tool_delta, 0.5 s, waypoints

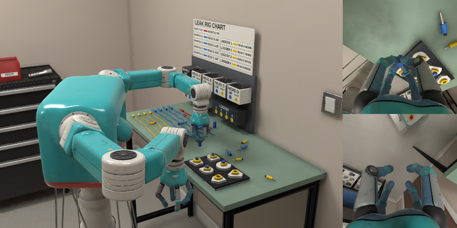R -2 653 975, 0 100 0, 98 0 20, 41, tips 0 -28 123, 28 0 123, 0 27 123, -27 0 123. L 111 665 1473, -1 100 0, 91 1 42, 7, tips 0 10 123, 9 0 123, 0 -10 123, -11 0 122. Base. Camera 752, -1 35 94, 100 2 0

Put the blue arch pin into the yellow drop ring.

R500500500500500500499t500500500i500500500m500500500r500500500 L313533498499499495493t500484491i478500485m500524485r522500486 B500500500
